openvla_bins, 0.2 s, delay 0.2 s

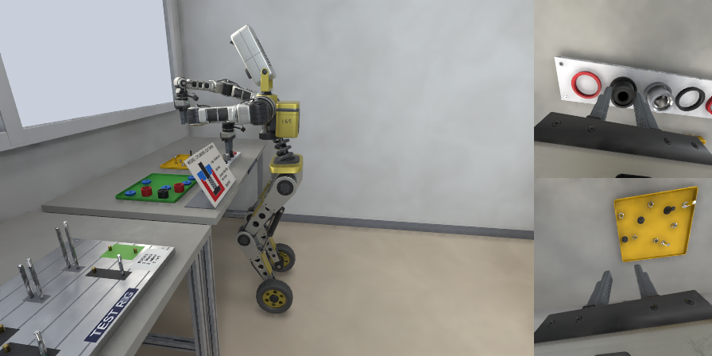R -472 -324 1577, -1 94 34, -5 34 -94, 40. L -221 -154 1609, 0 94 34, -22 33 -92, 38. Base. Camera 449, 0 -94 -34

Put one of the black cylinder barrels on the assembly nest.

128 128 128 128 128 128 93 127 128 128 128 128 128 120 128 128 128
